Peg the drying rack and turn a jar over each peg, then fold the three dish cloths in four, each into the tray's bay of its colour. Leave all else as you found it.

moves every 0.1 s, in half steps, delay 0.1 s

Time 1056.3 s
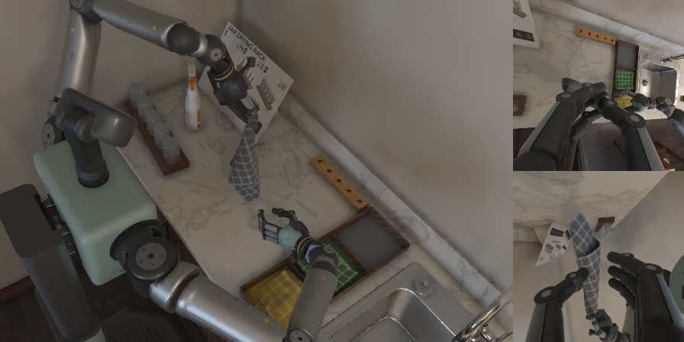C550 R531806458443526578419500441028t500476645i523522647m500522646r477522647e533752338 L510743503549587501556469423000t500505646i523501646m500489649r477501646e403683530

hold
hold
hold
hold
R496496503 L495498502500504500500
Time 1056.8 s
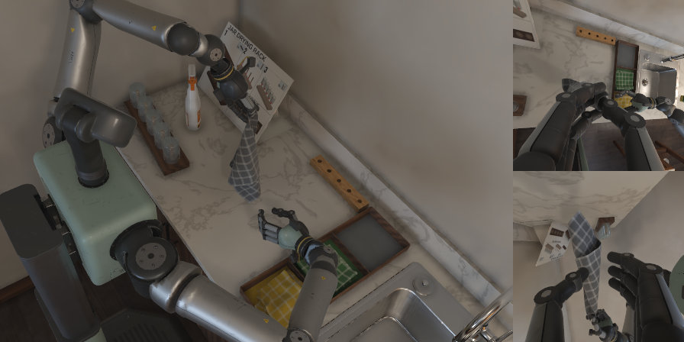C550 R531806458443526578419500441028t500476645i523522647m500522646r477522647e533752338 L510743503549587501556469423000t500505646i523501646m500489649r477501646e403683530

R495496504500498500500 L495498502500510500500
R496494507502496501500 L496500503498514499500
R497492510502494501500 L496500503498518499500
R495490513502494501500 L496498503500522500500
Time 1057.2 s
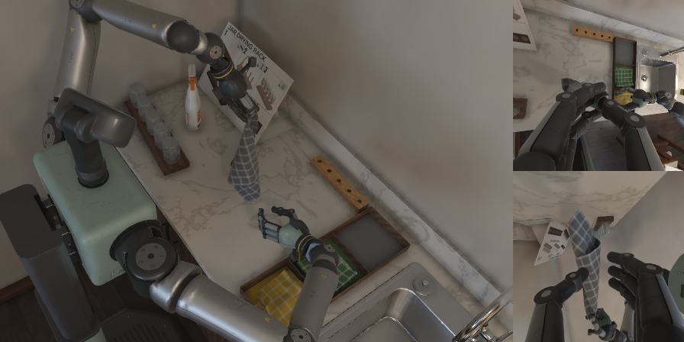C550 R531805459441525577421500439028t500476645i523522647m500522646r477522647e534752340 L510743503549587496548469418000t500505646i523501646m500489649r477501646e402685533

R497488514502492501500 L497498501500526500500
R497488514502492501500 L497498501500528500500
R497490514502492501500 L496498503498528499500
R494490515502492501500 L496498503498528499500e498506508
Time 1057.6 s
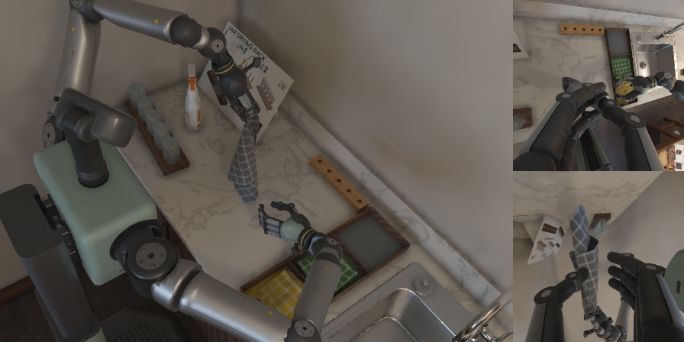C550 R530803463436523574424500435028t500476645i523522647m500522646r477522647e536752344 L510743503547587486530469410000t500505646i523501646m500489649r477501646e401687535

R496490516502492501500 L497498501500530500500
R495488513502492501500 L497498501500530500500
R498488512499494502500 L497500501498528499500
R496488516501492503500 L497498501498528499500
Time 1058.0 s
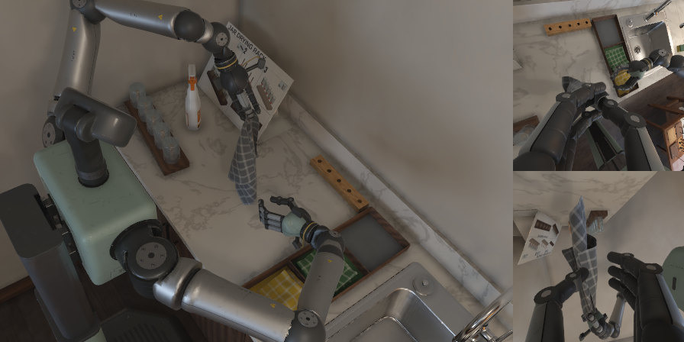C550 R530801465433522570428500431028t500476645i523522647m500522646r477522647e538752348 L510743503544587477512469406000t500505646i523501646m500489649r477501646e401688536

R496490516502492501500 L496498503500528500500
R495490513502492501500 L497498501500528500500
R497488514502494501500 L497498501500528500500
R497488514502492501500 L497498501500528500500
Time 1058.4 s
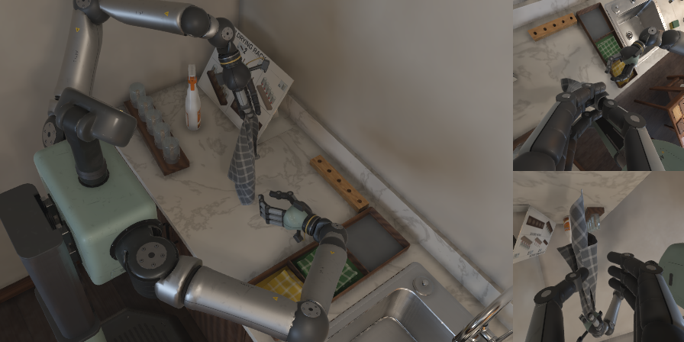C550 R530799469428520567432500427028t500476645i523522647m500522646r477522647e540752353 L510743504538587468492469405000t500505646i523501646m500489649r477501646e403689537

R497488514502492501500 L497498501500528500500
R497488514502492501500 L497498501498528499500
R494490515502492501500 L497500501498528499500
R495490513502494501500 L497498501500524500500
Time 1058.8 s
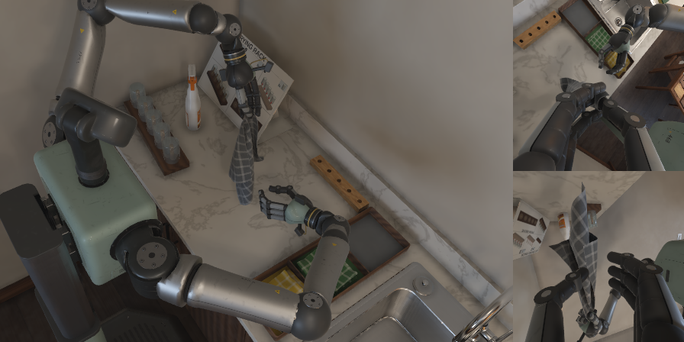C550 R529797472424519562437500423028t500476645i523522647m500522646r477522647e541752358 L510743504530587461471469409000t500505646i523501646m500489649r477501646e406689536

R496490511502494501500 L498498499500522500500
R498492508 L497498498500518500500
R496494507500496500500 L496498500500514500500
R497494505 L497498501500510500500
